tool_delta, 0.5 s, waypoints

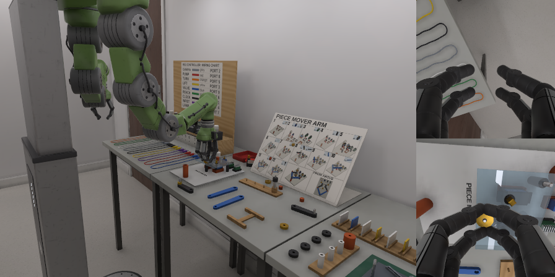R 2 412 1210, 0 100 0, 74 0 68, 0, tips 19 -7 145, 18 3 145, -18 6 146, -18 -4 145. L -561 285 1521, 0 100 0, -98 0 -21, 30, tips 18 23 147, 18 -23 147, -18 -23 146, -18 23 147. Base. Camera 480, 0 25 97, 100 -2 0

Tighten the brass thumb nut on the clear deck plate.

R500499459500500478500t499501497i500498497m500495496r500503497 L500500500500500500499t500500500i500500500m500500500r500500500 B500500500
